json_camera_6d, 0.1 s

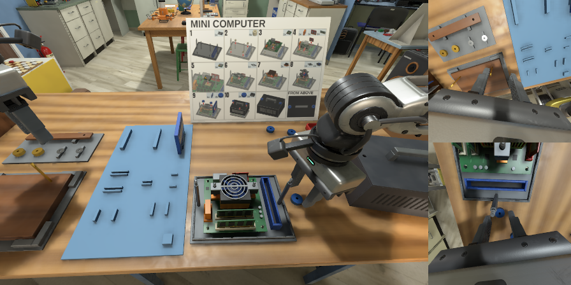R 180 101 374, 0 71 70, -28 -67 69, 37. L -334 -22 339, 0 72 70, 87 34 -35, 44. Base. Head -6 45. Camera 370, 0 -71 -70
{"right": {"position": [0.180, 0.101, 0.374], "rotation": [-0.960, 0.199, -0.199, -0.281, -0.671, 0.686], "gripper": 0.037}, "left": {"position": [-0.334, -0.022, 0.339], "rotation": [0.486, -0.609, 0.626, 0.874, 0.342, -0.346], "gripper": 0.044}, "base": [0.000, 0.000, 0.000], "head": [-0.098, 0.778]}

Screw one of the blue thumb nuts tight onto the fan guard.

{"right": {"position": [0.180, 0.104, 0.377], "rotation": [-0.960, 0.199, -0.198, -0.281, -0.672, 0.686], "gripper": 0.037}, "left": {"position": [-0.334, -0.022, 0.339], "rotation": [0.486, -0.609, 0.626, 0.874, 0.342, -0.346], "gripper": 0.044}, "base": [0.000, 0.000, 0.000], "head": [-0.098, 0.778]}
